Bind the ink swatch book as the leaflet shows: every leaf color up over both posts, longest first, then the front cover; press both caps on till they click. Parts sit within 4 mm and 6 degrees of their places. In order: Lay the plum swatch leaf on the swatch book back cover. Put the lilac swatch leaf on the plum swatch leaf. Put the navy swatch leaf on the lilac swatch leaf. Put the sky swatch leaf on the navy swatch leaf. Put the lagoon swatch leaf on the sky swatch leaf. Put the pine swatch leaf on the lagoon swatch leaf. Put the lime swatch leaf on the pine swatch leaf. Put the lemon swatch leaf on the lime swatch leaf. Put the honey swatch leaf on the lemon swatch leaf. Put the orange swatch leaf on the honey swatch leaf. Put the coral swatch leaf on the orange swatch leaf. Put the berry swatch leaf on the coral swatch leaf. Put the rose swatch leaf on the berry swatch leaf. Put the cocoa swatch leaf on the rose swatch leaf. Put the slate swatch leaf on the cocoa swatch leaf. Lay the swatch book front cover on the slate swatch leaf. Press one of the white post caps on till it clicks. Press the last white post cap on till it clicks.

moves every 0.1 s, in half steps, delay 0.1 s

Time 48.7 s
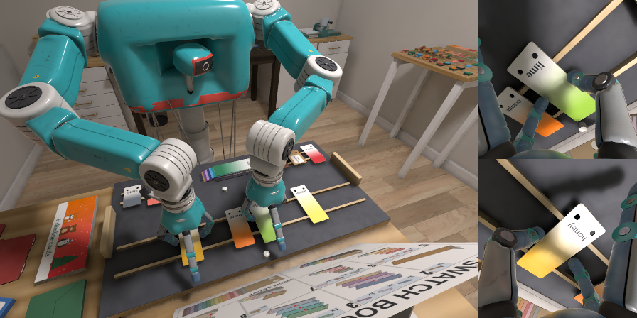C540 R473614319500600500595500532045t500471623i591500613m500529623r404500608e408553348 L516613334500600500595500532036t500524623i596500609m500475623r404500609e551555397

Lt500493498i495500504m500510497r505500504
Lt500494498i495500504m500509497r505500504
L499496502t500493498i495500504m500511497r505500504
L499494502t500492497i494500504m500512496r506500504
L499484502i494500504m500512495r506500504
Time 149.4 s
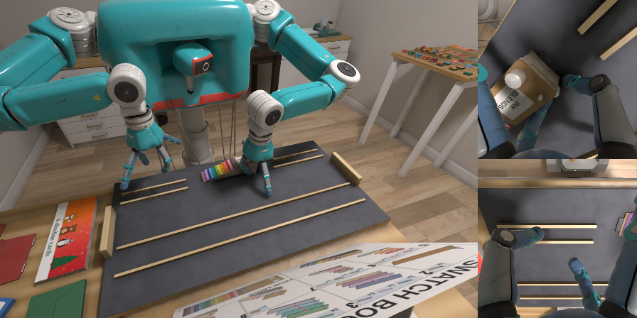C540 R447598361500600500590500456045t500471623i596500608m500529623r404500608e376550347 L513615374496599511595500532022t500518623i603500602m500482623r405500608e572564414

hold
L499498502
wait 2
Lt500498500m500502500
hold
Lm500501500
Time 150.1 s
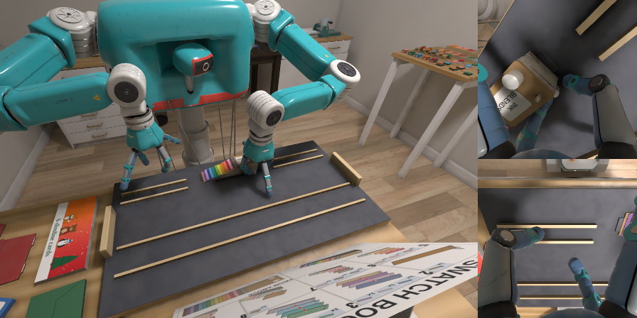C540 R447598361500600500590500456045t500471623i596500608m500529623r404500608e376550347 L514615374496599511595500532021t500517623i603500602m500483623r405500608e572564414

Lt500500501
Lt500501501m500499501
Lt500500501m500501500
Lm500501500
hold
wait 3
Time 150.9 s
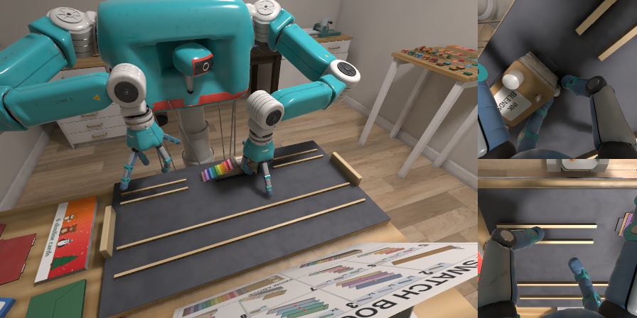C540 R447598361500600500590500456045t500471623i596500608m500529623r404500608e376550347 L514615374496599511595500532018t500516624i603500602m500484623r405500608e572564414

hold
L499496502
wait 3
Lt500497500m500502500
hold
Lt500497500
Lt500496499m500502500
Lt500496499m500502500
hold
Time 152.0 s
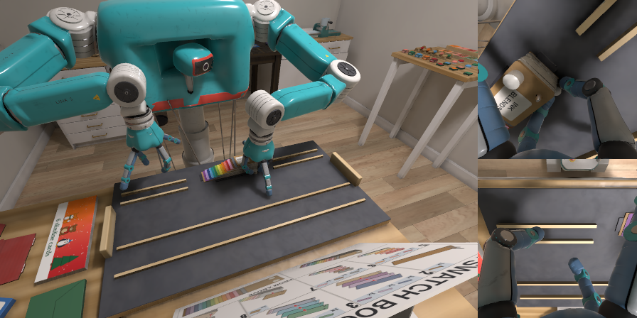C540 R447598361500600500590500456045t500471623i596500608m500529623r404500608e376550347 L514615374496599511595500532013t500512624i603500602m500486623r405500608e572564414

Lt500500499m500502500
Lt500501500
hold
hold
hold
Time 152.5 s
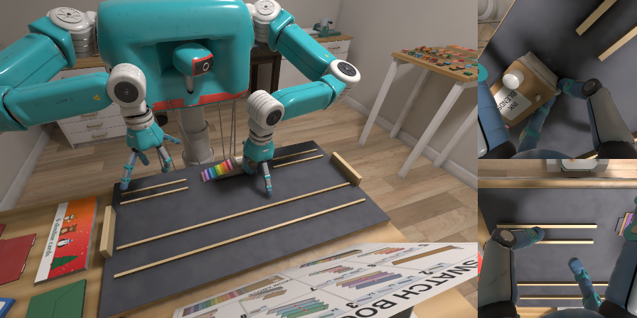C540 R447598361500600500590500456045t500471623i596500608m500529623r404500608e376550347 L514615374496599511595500532010t500511623i603500602m500488623r405500608e572564414

hold
hold
hold
hold
hold
hold
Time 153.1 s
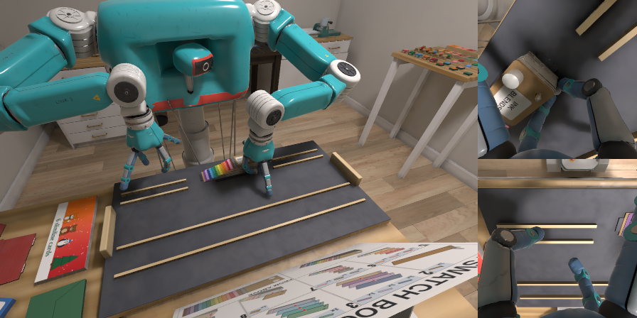C540 R447598361500600500590500456045t500471623i596500608m500529623r404500608e376550347 L514615374496599511595500532010t500511623i603500602m500488623r405500608e572564414

hold
hold
hold
hold
hold
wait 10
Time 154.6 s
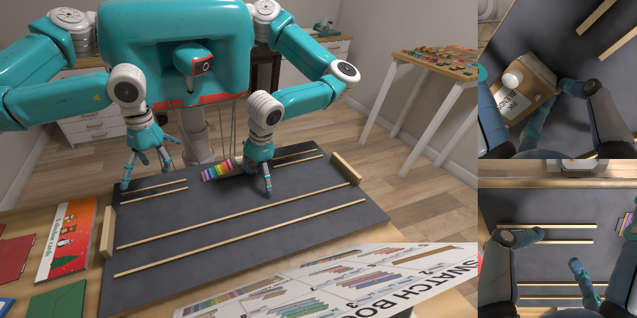C540 R447598361500600500590500456045t500471623i596500608m500529623r404500608e376550347 L514615374496599511595500532009t500511623i603500602m500489624r405500608e572564414

hold
Lt500499500m500502500
hold
Lt500499500
hold
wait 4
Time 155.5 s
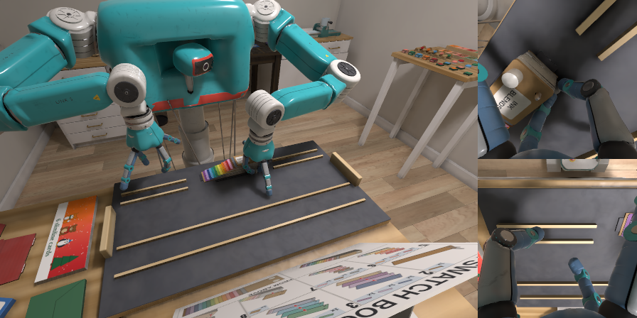C540 R447598361500600500590500456045t500471623i596500608m500529623r404500608e376550347 L514615374496599511595500532007t500511623i603500602m500489624r405500608e572564414

hold
hold
hold
hold
hold
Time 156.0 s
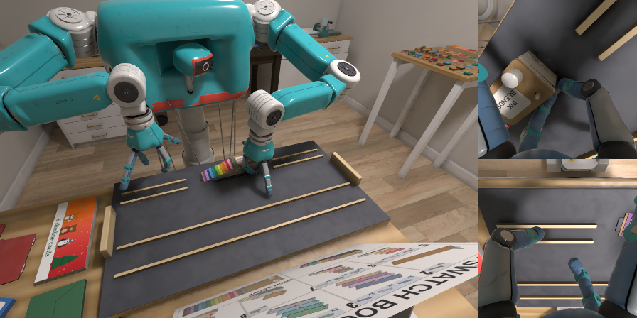C540 R447598361500600500590500456045t500471623i596500608m500529623r404500608e376550347 L514615374496599511595500532008t500511623i603500602m500489624r405500608e572564414

hold
hold
hold
Lt500497500m500502500
hold
hold
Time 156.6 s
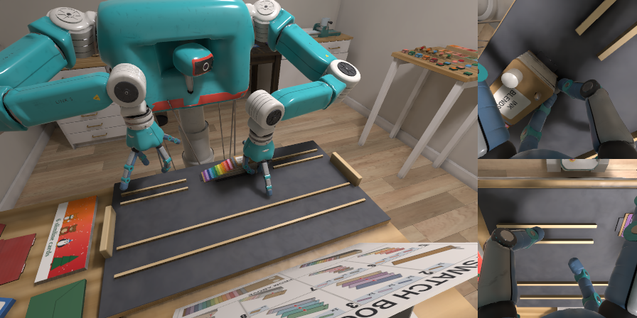C540 R447598361500600500590500456045t500471623i596500608m500529623r404500608e376550347 L514615374496599511595500532006t500510624i603500602m500490624r405500608e572564414

Lt500498499m500503499
hold
hold
Lt500497499
hold
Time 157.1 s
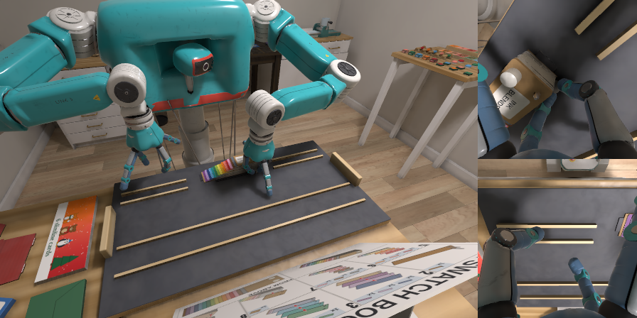C540 R447598361500600500590500456045t500471623i596500608m500529623r404500608e376550347 L514615374496599511595500532007t500510624i603500602m500489625r405500608e572564414

hold
hold
L501496504
L505496506
L506496506
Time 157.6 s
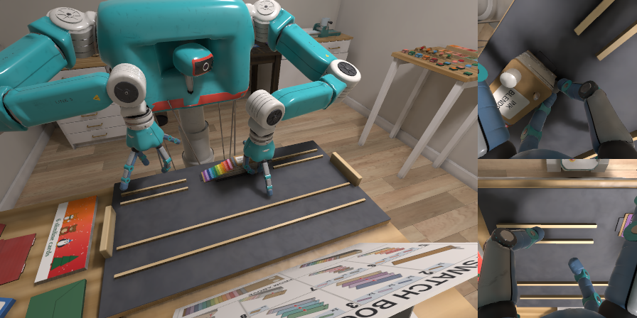C540 R447598361500600500590500456045t500471623i596500608m500529623r404500608e376550347 L514615374496599511595500532005t500509624i603500602m500490624r405500608e573564414

L507498504m500503499
L505498504
hold
hold
L499498504
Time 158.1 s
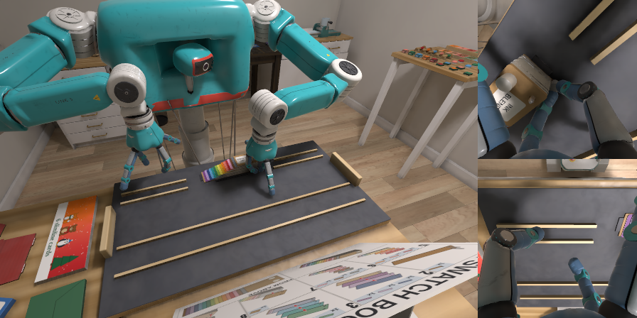C540 R447598361500600500590500456045t500471623i596500608m500529623r404500608e376550347 L516615375496599511595500532002t500507623i603500602m500492624r405500608e574563415

hold
hold
hold
hold
Lt500502500m500498500
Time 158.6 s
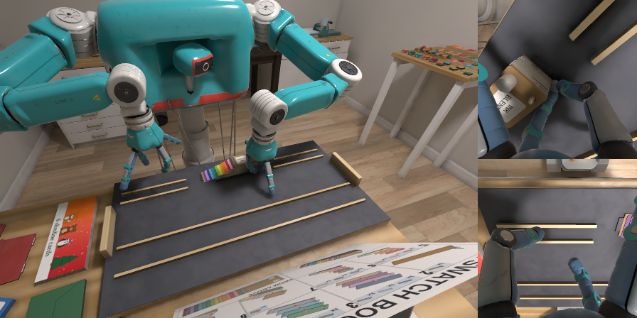C540 R447598361500600500590500456045t500471623i596500608m500529623r404500608e376550347 L516615375496599511595500532002t500508623i603500602m500492624r405500608e574564415

hold
Lt500502500m500498500
Lt500502500m500498500
Lt500502500m500498500
Lt500502500m500498500
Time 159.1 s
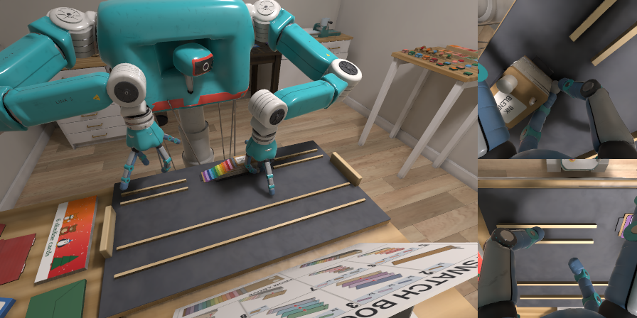C540 R447598361500600500590500456045t500471623i596500608m500529623r404500608e376550347 L515615375496599511595500532009t500511624i603500602m500488624r405500608e574564415

Lt500502500m500498500
Lt500502500m500498500
Lt500502500m500498500
Lt500502500m500498500
Lt500502500m500498500
Lt500502500m500498500
Lm500498500
Lm500498500e507468490
Le512436481
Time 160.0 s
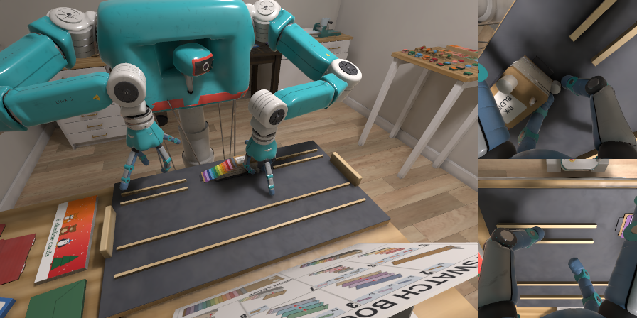C540 R447598361500600500590500456045t500471623i596500608m500529623r404500608e376550347 L515615375496599511595500532018t500516624i603500602m500484624r405500608e574564415

Lm500499500e511424478
Le505424478
Le500426479
Lm500500499e496424480
Le489426480
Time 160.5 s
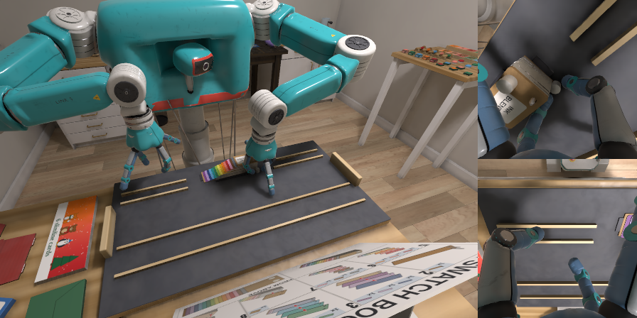C540 R447598361500600500590500456045t500471623i596500608m500529623r404500608e376550347 L515615375496599511595500532020t500516624i603500602m500483624r405500608e575545409

Le483430480
Le475432478
Le472432481
Le468432482
Le464436482
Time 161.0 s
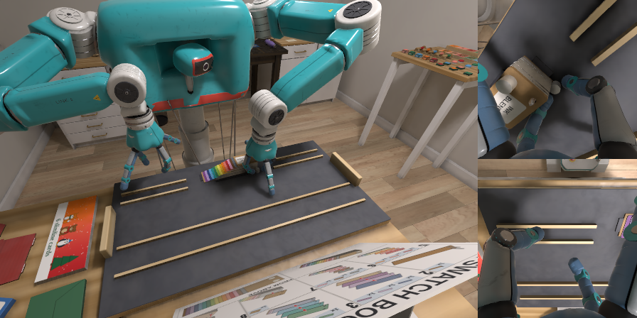C540 R447598361500600500590500456045t500471623i596500608m500529623r404500608e376550347 L515615375496599511595500532019t500516624i603500602m500483623r405500608e570526404

L499496502498496499500e471458487
L499496504496490499500e485474495
L498498508496484499500e452444485
L498498508495478496500e395398474
L498494506494474494500t500501500e367396476
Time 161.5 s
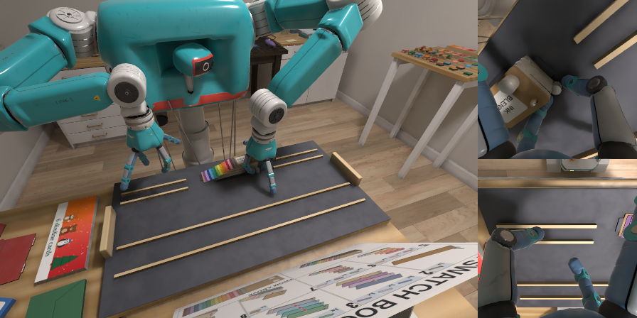C540 R447598361500600500590500456045t500471623i596500608m500529623r404500608e376550347 L515615376496600509593501538019t500516623i603500602m500483623r405500608e561512400

L501494504492474493500t500502500e378426488
L503496503491476495500t500501500
L503496503492478498500
L499494502494484498500
L497496501499490497500
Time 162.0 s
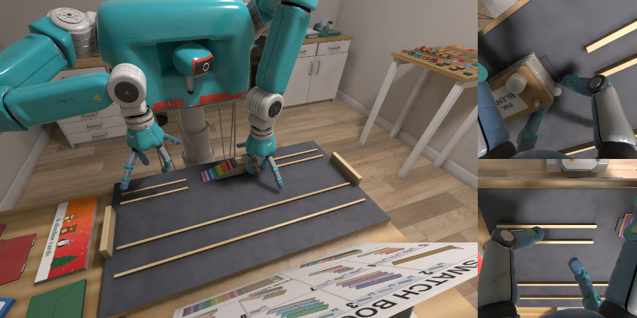C540 R447598361500600500590500456045t500471623i596500608m500529623r404500608e376550347 L516615376499600501581500559020t500517623i603500602m500483623r405500608e531493397

hold
L501496503500498500500
hold
hold
hold
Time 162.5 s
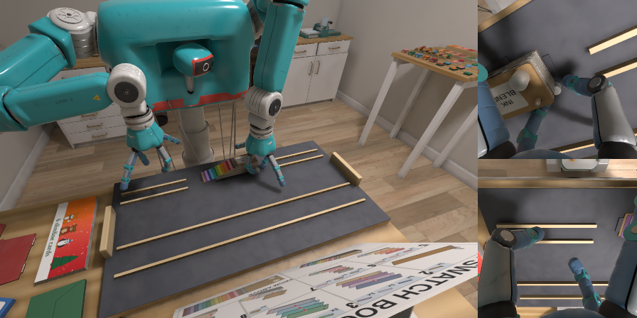C540 R447598361500600500590500456045t500471623i596500608m500529623r404500608e376550347 L516615376500600500578500562020t500517623i603500602m500483623r405500608e530493397

hold
L497500501500502500500
L497502501500504500500
L499502502498506499500
L499502502
L500500500500502500500
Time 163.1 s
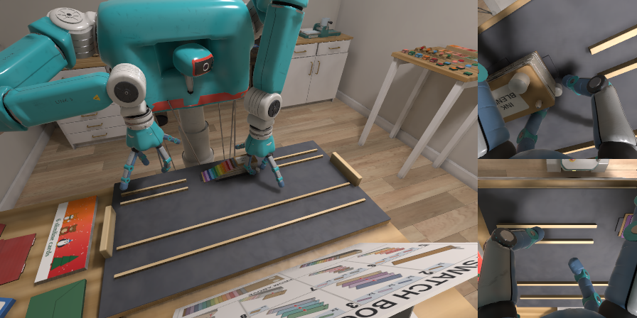C540 R447598361500600500590500456045t500471623i596500608m500529623r404500608e376550347 L515615376500600500580500560020t500517623i603500602m500483623r405500608e529493397

L498500499m500501501
Lm500501500
Lm500501500
hold
hold
L499500502m500500501
